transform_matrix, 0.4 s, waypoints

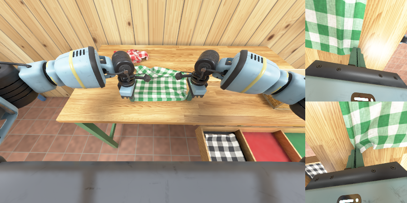R 528 -193 817, 1 0 -100, 100 3 1, 3. L 522 107 816, 0 0 -100, -100 9 0, 1. Base. Head 0 55. Camera 204 0 1246, 57 0 -82, 0 -100 0
right matrix: -0.027 1.000 0.006 0.528 1.000 0.027 0.005 -0.193 0.005 0.006 -1.000 0.817; gripper: 0.003
left matrix: -0.090 -0.996 0.002 0.522 -0.996 0.090 0.001 0.107 -0.001 -0.002 -1.000 0.816; gripper: 0.001
base: 0.000 0.000 0.000
head: 0.001 0.960

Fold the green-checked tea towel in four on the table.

right matrix: -0.026 1.000 0.004 0.530 1.000 0.026 0.001 -0.193 0.001 0.004 -1.000 0.836; gripper: 0.005
left matrix: -0.088 -0.996 0.002 0.524 -0.996 0.088 0.004 0.107 -0.004 -0.001 -1.000 0.836; gripper: 0.000
